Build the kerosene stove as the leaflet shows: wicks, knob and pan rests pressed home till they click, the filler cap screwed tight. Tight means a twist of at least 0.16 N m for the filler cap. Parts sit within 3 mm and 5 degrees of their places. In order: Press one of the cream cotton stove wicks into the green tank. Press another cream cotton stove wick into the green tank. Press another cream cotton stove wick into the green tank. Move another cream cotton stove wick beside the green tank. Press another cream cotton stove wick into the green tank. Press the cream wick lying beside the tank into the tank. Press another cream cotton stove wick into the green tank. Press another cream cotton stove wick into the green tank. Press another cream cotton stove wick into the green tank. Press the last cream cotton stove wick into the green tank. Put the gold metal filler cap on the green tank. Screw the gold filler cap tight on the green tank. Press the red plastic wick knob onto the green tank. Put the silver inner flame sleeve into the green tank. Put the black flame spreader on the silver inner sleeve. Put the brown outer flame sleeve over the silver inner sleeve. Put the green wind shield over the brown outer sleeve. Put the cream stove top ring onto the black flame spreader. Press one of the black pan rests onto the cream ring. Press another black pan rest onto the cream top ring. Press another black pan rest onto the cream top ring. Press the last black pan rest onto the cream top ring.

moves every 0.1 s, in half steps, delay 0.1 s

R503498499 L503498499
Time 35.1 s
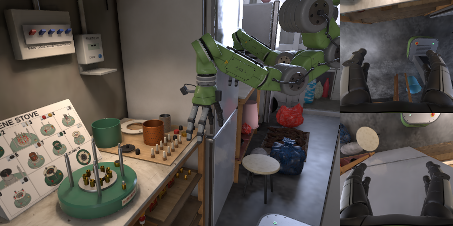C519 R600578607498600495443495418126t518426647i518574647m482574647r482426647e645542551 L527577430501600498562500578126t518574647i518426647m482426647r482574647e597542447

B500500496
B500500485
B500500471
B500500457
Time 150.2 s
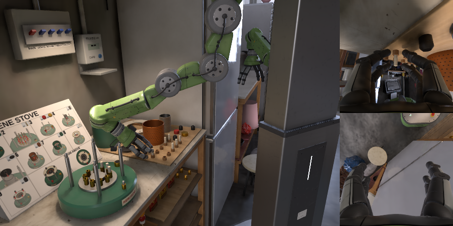C519 R620578608496600497409495458126t518426647i518574647m482574647r482426647e631542537 L471622484570570514483497599024t518520647i518480646m482480646r482520647e500545471

L504474498494482519500
L508476498493480521500
L510476499493478521500
L509478501493478521500
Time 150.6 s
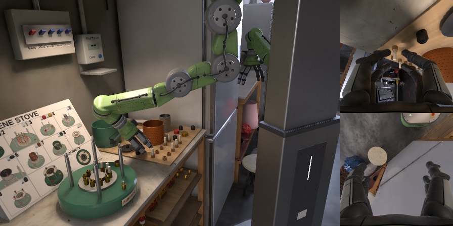C519 R620578608496600497409495458126t518426647i518574647m482574647r482426647e631542537 L471617483558579519472498596024t518520647i518480646m482480646r482520647e510546470

L510484503491478520500
L515492506487476518500
L518496508488476516500
L518496508488476516500
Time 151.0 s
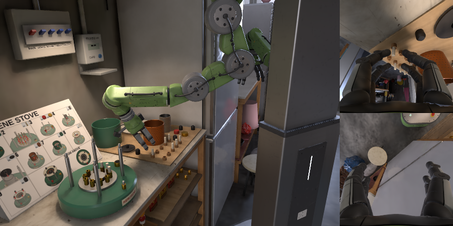C519 R620578608496600497409495458126t518426647i518574647m482574647r482426647e631542537 L473614484539590521454500589024t518520647i518480646m482480646r482520647e528552470

L518496508487476515500e557514501
L519496506487476515500
L519496506488476516500
L518496508487476518500
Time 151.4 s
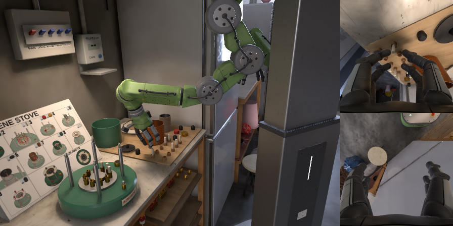C519 R620578608496600497409495458126t518426647i518574647m482574647r482426647e631542537 L476613486524595518439501579024t518520647i518480646m482480646r482520647e541556470

L517496510486476517500
L517498507487476515500
L511506504486476513500
L505514503484476512500
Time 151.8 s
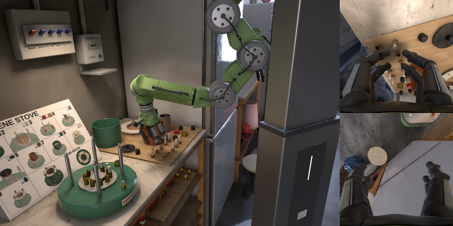C519 R620578608496600497409495458126t518426647i518574647m482574647r482426647e631542537 L479613487509599511426500567024t518520647i518480646m482480646r482520647e551559468

L502520501485478510500
L501522498488482509500
L499522497494488506500
L501520498
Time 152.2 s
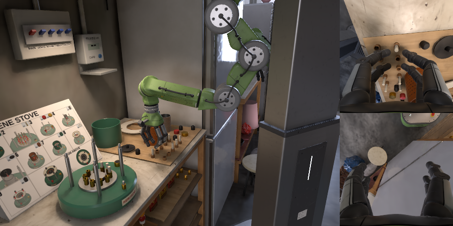C519 R620578608496600497409495458126t518426647i518574647m482574647r482426647e631542537 L479617488501600501416501555024t518520647i518480646m482480646r482520647e553561467

L501512498
hold
hold
hold
L501502498
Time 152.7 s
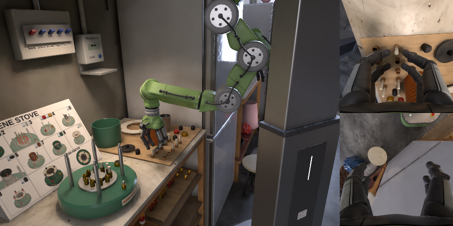C519 R620578608496600497409495458126t518426647i518574647m482574647r482426647e631542537 L479619487501600501416500554024t518520647i518480646m482480646r482520647e554562467

L501506498
L501508498
L500508500
L500506500
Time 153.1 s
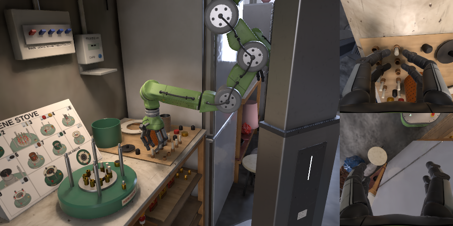C519 R620578608496600497409495458126t518426647i518574647m482574647r482426647e631542537 L479621487501600501416500554024t518520647i518480646m482480646r482520647e554562467

L501502498
hold
hold
Lt500496500i500503500m500502500r500497500
Lt500494500i500505500m500504500r500494500
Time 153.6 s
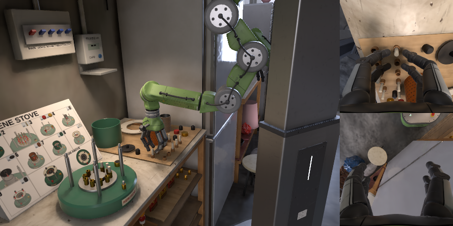C519 R620578608496600497409495458126t518426647i518574647m482574647r482426647e631542537 L479621488501600502416500554023t518520647i518480646m482480646r482520647e554562467

Lt500494500
Lt500494500i500505500m500504500r500494500
Lt500494500i500505500m500504500r500494500
Lt500494500i500505500m500504500r500494500
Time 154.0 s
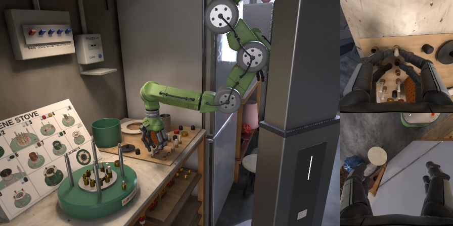C519 R620578608496600497409495458126t518426647i518574647m482574647r482426647e631542537 L479621488501600501416500554010t518511647i518486647m482485646r482513647e554562467

Lt500499500i500501500m500504501r500494500
Lt500500499m500504500r500494499
Li500500499m500505500
Lm500506500
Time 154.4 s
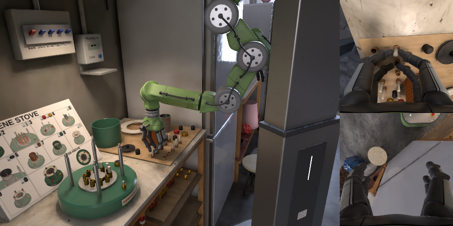C519 R620578608496600497409495458126t518426647i518574647m482574647r482426647e631542537 L479621488501600501416500554008t518510647i518486647m482489647r482506647e554562467

Lm500505500r500499500
Lt500498499i500503499m500503498r500498499
Lt500495498i500508497m500507496r500492496
L501498498t500491496i500513495m500511494r500487494
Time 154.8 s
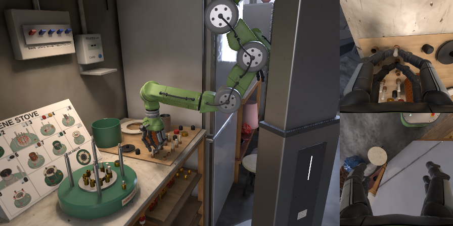C519 R620578608496600497409495458126t518426647i518574647m482574647r482426647e631542537 L479622488501600501416500554007t518510646i518486646m482492647r482506647e554562467

L501492498t500491496i500513495m500512494r500487494
L501486498
L501478498
L501470498
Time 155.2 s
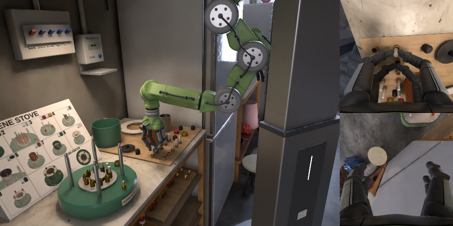C519 R620578608496600497409495458126t518426647i518574647m482574647r482426647e631542537 L479620487501600501416500554005t518509646i518488646m482493646r482504646e554562467

L499462497
L497456494500498500500
L487446479500490500500
L478438462498484499500
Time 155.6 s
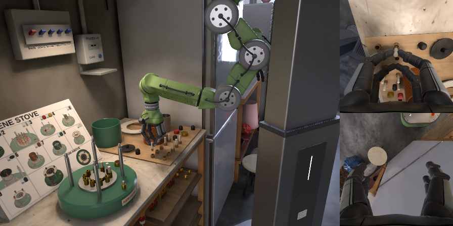C519 R620578608496600497409495458126t518426647i518574647m482574647r482426647e631542537 L479611486501600502415500553005t518509646i518488646m482493646r482504646e553559468

L470432453499478497500
L465434448501472498500
L461452443500468500500
L460472440498466499500
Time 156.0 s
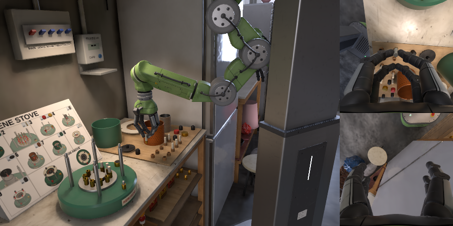C519 R620578608496600497409495458126t518426647i518574647m482574647r482426647e631542537 L472597476501600502407500536005t518509646i518488646m482493646r482504646e545554469

L459482439498464499500
L458484441499466502500
L459484442499466502500
L459484442497464501500
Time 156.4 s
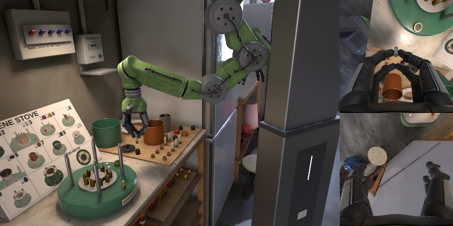C519 R620578608496600497409495458126t518426647i518574647m482574647r482426647e631542537 L464594465501600502401500514005t518509646i518488646m482493646r482504646e538552469

L458486441500464500500
L458486441500466500500
L459484442499466502500
L459484442499464502500
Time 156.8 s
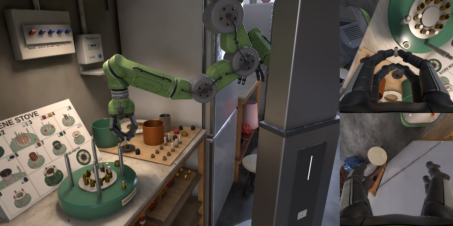C519 R620578608496600497409495458126t518426647i518574647m482574647r482426647e631542537 L454590451501600503401501485005t518509646i518488646m482493646r482504646e525550465

L460482440499464502500
L460484438497466501500
L460490429497470501500e452480470
L461500420499474502500e454480464
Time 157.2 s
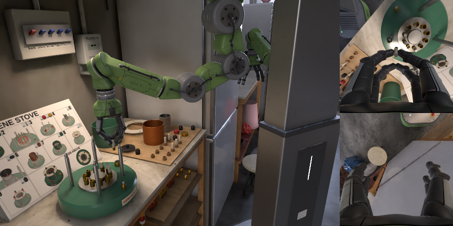C519 R620578608496600497409495458126t518426647i518574647m482574647r482426647e631542537 L445588438500600502408501460005t518509646i518488646m482493646r482504646e513547459

L466514418499480502500
L472530424499484502500
L483546453
L496558484
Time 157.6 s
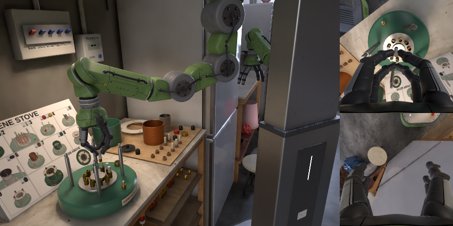C519 R620578608496600497409495458126t518426647i518574647m482574647r482426647e631542538 L437592422500600502415501447005t518509646i518488646m482493646r482504646e506546452

L503552499498500503500
L503536502
L503518502499500502500
L503504499
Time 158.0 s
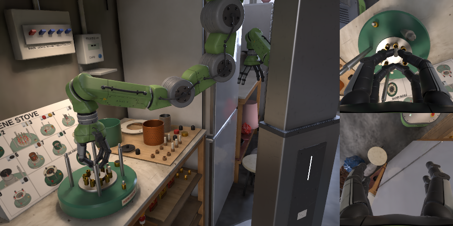C519 R620578608496600497409495458126t518426647i518574647m482574647r482426647e631542538 L437602422500600502415501447005t518509646i518488646m482493646r482504646e507550452

hold
hold
hold
hold
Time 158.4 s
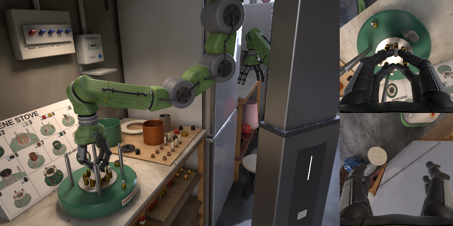C519 R620578608496600497409495458126t518426647i518574647m482574647r482426647e631542538 L437602421499600502415500447005t518509646i518488646m482493646r482504646e507551452

hold
hold
L504498500
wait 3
L504500498
L505504496
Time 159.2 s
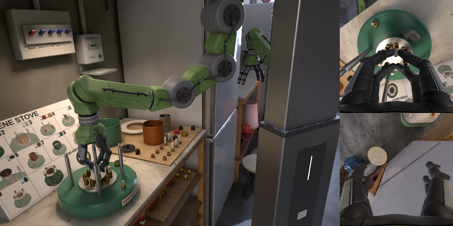C519 R620578608496600497409495458126t518426647i518574647m482574647r482426647e631542538 L437602422499600502415500447005t518509646i518488646m482493646r482504646e507551452

L504506498
L502508497
L501508498
L503508499
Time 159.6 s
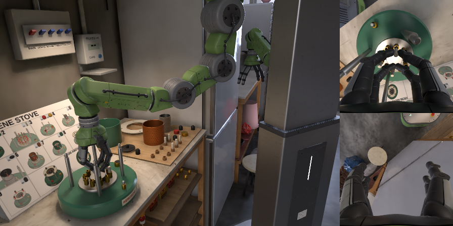C519 R620578608496600497409495458126t518426647i518574647m482574647r482426647e631542538 L437604421499600502415500447005t518509646i518488646m482493646r482504646e507551452

L503508499
L503510499
L503512499
L503512499
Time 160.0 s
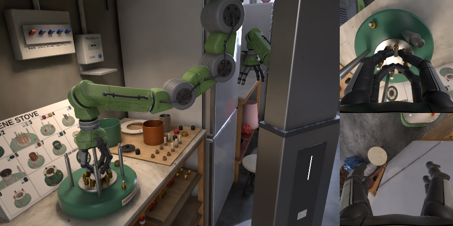C519 R620578608496600497409495458126t518426647i518574647m482574647r482426647e631542538 L437607421499600502415500447005t518509646i518488646m482493646r482504646e507552452

hold
L503500499
hold
hold
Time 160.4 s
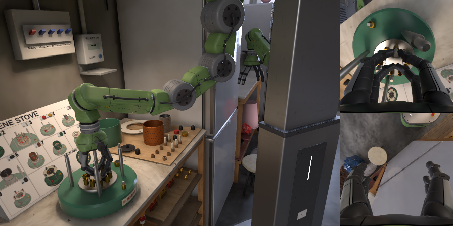C519 R620578608496600497409495458126t518426647i518574647m482574647r482426647e631542538 L437608421499600502415500447005t518509646i518488646m482493646r482504646e508553452

L503500499t500485493i500520491m500520489r500480489
L503502499t500478488i500530483m500530481r500470480
L503502499t500477486i500532481m500532479r500468478
L503502499t500480488i500529484m500529482r500472481
L503502499t500487494i500520491m500520490r500480489
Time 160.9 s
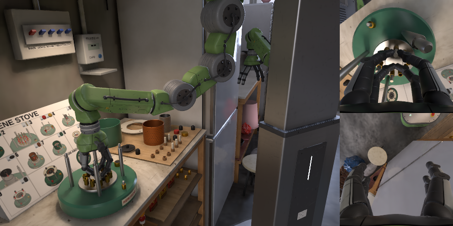C519 R620578608496600497409495458126t518426647i518574647m482574647r482426647e631542538 L437609421499600501415500447003t518507645i518489646m482493646r482503645e508553452

L503504499t500491496i500515494m500515493r500486493
L503506499
L503508499i500515494
L502510501t500487494i500518492m500519491r500482490
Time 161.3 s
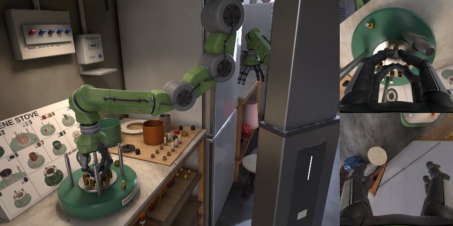C519 R620578608496600497409495458126t518426647i518574647m482574647r482426647e631542537 L437609421499600501415500447004t518508646i518489646m482493646r482504646e508553452

L502514501t500485492i500521490m500522488r500478487
L503518502t500483491i500525488m500525486r500475485
L503520502t500481490i500528485m500528483r500473482
L503520502t500479488i500530483m500531480r500470479
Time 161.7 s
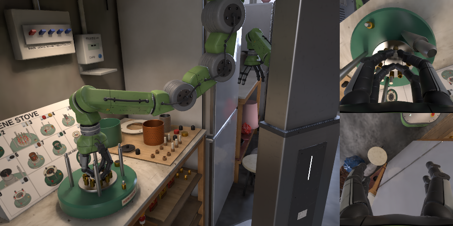C519 R621578608496600497409495458126t518426647i518574647m482574647r482426647e631542537 L437610421499600501415499447003t518508645i518489645m482493646r482503646e507553452

Lt500478487i500532482m500532479r500469478
Li500531482
Lt500478488
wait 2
L503514502
L503508502
L503504502
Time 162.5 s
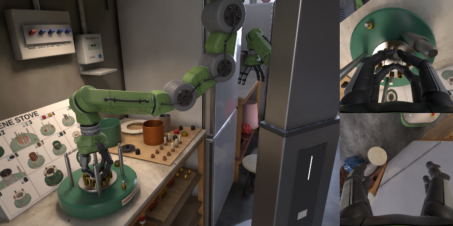C519 R621578608496600497409495458126t518426647i518574647m482574647r482426647e631542538 L437610421499600501415500447002t518507645i518489645m482493646r482503645e507553452

L503500502
L503498502
L503498502
L503496502
